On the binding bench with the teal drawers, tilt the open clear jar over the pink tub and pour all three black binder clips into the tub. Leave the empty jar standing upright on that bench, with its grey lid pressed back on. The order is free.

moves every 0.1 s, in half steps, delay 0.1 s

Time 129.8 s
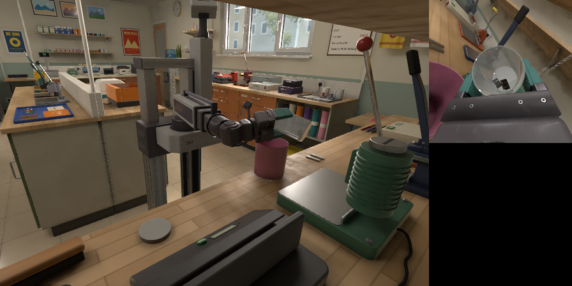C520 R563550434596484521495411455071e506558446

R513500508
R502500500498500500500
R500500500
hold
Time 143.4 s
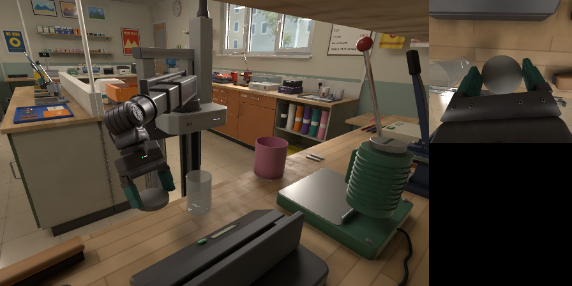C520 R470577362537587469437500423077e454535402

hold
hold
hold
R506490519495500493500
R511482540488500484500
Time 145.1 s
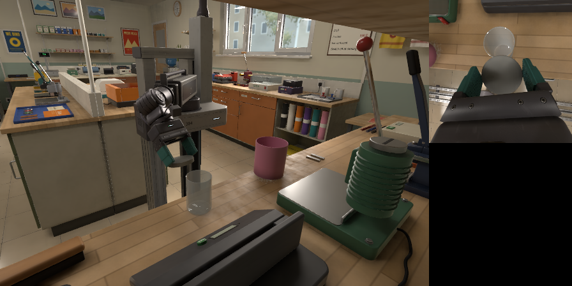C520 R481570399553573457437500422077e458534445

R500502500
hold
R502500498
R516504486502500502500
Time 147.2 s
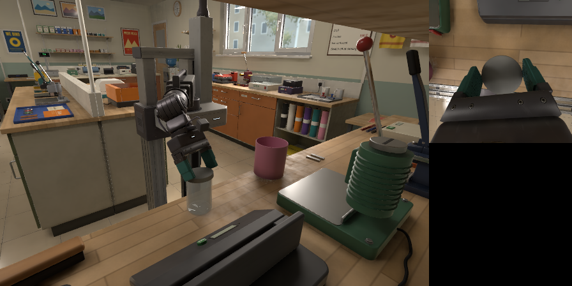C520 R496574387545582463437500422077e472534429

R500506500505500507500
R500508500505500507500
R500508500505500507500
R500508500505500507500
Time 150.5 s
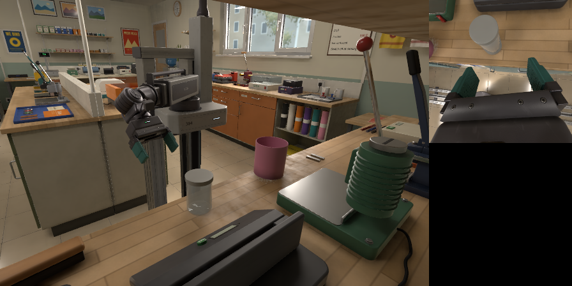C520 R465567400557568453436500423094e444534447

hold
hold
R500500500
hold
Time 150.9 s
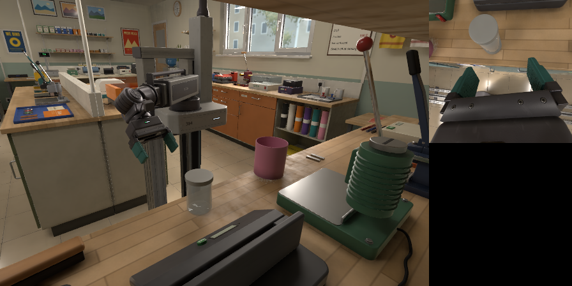C520 R465567400557568453436500423094e444534447

hold
hold
hold
hold
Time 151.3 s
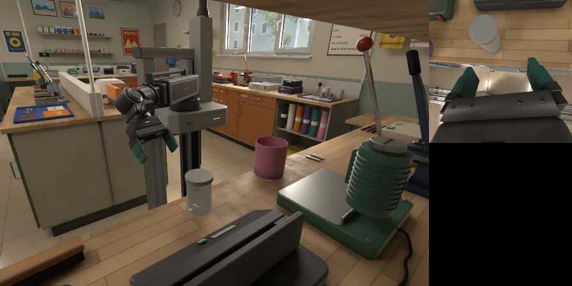C520 R465567400557568453436500423094e444534447

done
